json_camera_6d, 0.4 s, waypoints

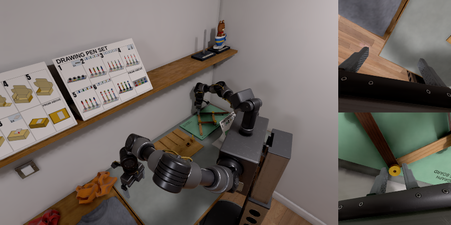R 291 -5 1899, 4 81 59, -26 58 -77, 33. L -164 357 943, 4 80 59, 49 -53 69, 110. Base. Camera 1201, -4 -80 -59
{"right": {"position": [0.291, -0.005, 1.899], "rotation": [0.965, 0.119, -0.232, -0.257, 0.581, -0.772], "gripper": 0.033}, "left": {"position": [-0.164, 0.357, 0.943], "rotation": [-0.870, -0.265, 0.416, 0.492, -0.533, 0.688], "gripper": 0.110}, "base": [0.000, 0.000, 0.000]}

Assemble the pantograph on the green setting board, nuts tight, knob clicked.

{"right": {"position": [0.291, -0.005, 1.899], "rotation": [0.844, -0.348, 0.408, 0.534, 0.484, -0.693], "gripper": 0.033}, "left": {"position": [-0.165, 0.357, 0.942], "rotation": [-0.870, -0.266, 0.415, 0.492, -0.534, 0.688], "gripper": 0.110}, "base": [0.000, 0.000, 0.000]}
